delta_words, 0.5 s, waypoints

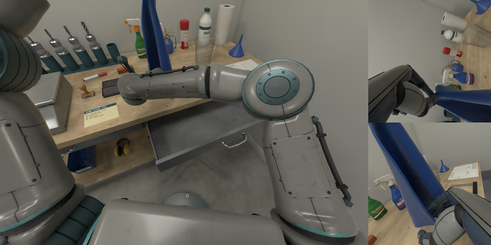R -150 326 496, -46 51 73, 85 -1 53, 36, tips 15 22 122, 21 73 123, 4 73 123, -12 74 119, -28 76 108. L -114 68 551, -50 80 32, -27 21 -94, 0, tips 17 -47 121, 16 -61 122, 7 -33 71, -8 -29 64, -17 -31 56. Camera 609, 0 81 59, 100 0 0

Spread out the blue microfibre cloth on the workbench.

R right 0 tipaway 0 close 9t500505500i500495500m500496500r500495500l500495500 L right 0t503468479i507532485m500501499r499499499l501500501
